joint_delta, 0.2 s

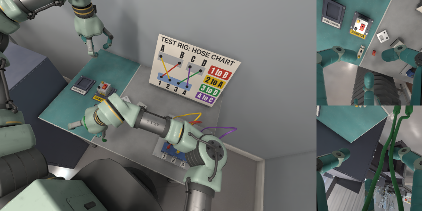R joints 84 -15 -81 101 -110 74 60, 220 294 219, -33 53 -78, -83 -55 -2, 73, tips 0 -44 146, 39 22 146, -39 22 146. L joints 130 65 -114 89 -121 130 -42, 448 466 328, 0 0 -100, 95 -31 0, 44, tips 0 31 133, 26 -15 133, -26 -15 133. Torso joints 386. Base. Camera 223 -6 765, 41 25 -88, 65 -76 9

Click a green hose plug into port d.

R500500500500500500500501t500500500i500500500m500500500 L500500500500500500500501i500500500m500500501 B500500500
